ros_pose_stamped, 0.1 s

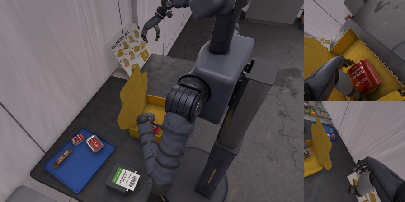R 501 -260 1151, -5 2 -100, 72 70 -2, 45, tips 15 17 124, 21 77 125, 4 77 125, -12 77 121, -28 79 109. L 317 79 793, 14 3 -99, -22 97 0, 96, tips 15 14 122, 21 -103 125, 4 -107 125, -13 -108 121, -28 -104 102. Base. Camera -77 636 1759, 38 -56 -73, -85 -53 -3
right_pose: {position: {x: 0.5011, y: -0.2599, z: 1.1508}, orientation: {x: -0.390, y: -0.920, z: -0.001, w: 0.026}}
right_gripper: {position: 0.0447}
right_thumb: {thumb_x: 0.0155, thumb_y: 0.0172, thumb_z: 0.1241}
right_index: {index_x: 0.0212, index_y: 0.0767, index_z: 0.1252}
right_middle: {middle_x: 0.0041, middle_y: 0.0769, middle_z: 0.1252}
right_ring: {ring_x: -0.0123, ring_y: 0.0771, ring_z: 0.1212}
right_little: {little_x: -0.0279, little_y: 0.0790, little_z: 0.1091}
left_pose: {position: {x: 0.3171, y: 0.0789, z: 0.7934}, orientation: {x: -0.112, y: 0.991, z: 0.008, w: 0.070}}
left_gripper: {position: 0.0960}
left_thumb: {thumb_x: 0.0153, thumb_y: 0.0139, thumb_z: 0.1223}
left_index: {index_x: 0.0210, index_y: -0.1028, index_z: 0.1251}
left_middle: {middle_x: 0.0037, middle_y: -0.1075, middle_z: 0.1245}
left_ring: {ring_x: -0.0128, ring_y: -0.1076, ring_z: 0.1208}
left_little: {little_x: -0.0278, little_y: -0.1041, little_z: 0.1024}
base: {forward: 0.0000, left: 0.0000, turn_left: 0.000}

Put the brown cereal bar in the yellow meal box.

right_pose: {position: {x: 0.5011, y: -0.2598, z: 1.1508}, orientation: {x: -0.390, y: -0.920, z: -0.001, w: 0.026}}
right_gripper: {position: 0.0446}
right_thumb: {thumb_x: 0.0156, thumb_y: 0.0177, thumb_z: 0.1240}
right_middle: {middle_x: 0.0042, middle_y: 0.0764, middle_z: 0.1251}
left_pose: {position: {x: 0.3174, y: 0.0779, z: 0.8234}, orientation: {x: -0.112, y: 0.991, z: 0.008, w: 0.070}}
left_thumb: {thumb_x: 0.0154, thumb_y: 0.0134, thumb_z: 0.1225}
left_index: {index_x: 0.0211, index_y: -0.1077, index_z: 0.1231}
left_middle: {middle_x: 0.0038, middle_y: -0.1077, middle_z: 0.1245}
left_ring: {ring_x: -0.0127, ring_y: -0.1075, ring_z: 0.1207}
left_little: {little_x: -0.0281, little_y: -0.1049, little_z: 0.1020}
